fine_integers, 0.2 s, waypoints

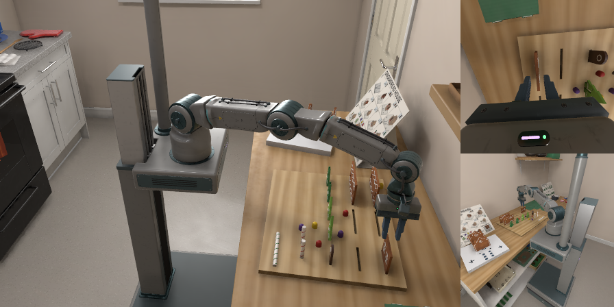R 708 -342 122, -1 -10 -99, -100 5 0, 26. Base. Camera 359 -1272 984, -10 83 -55, 99 11 -1
70766,-34182,12221,21129,-22202,1092,2608,0,0,0

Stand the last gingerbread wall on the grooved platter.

70737,-34379,12225,21140,-22182,1136,2608,-2,0,2
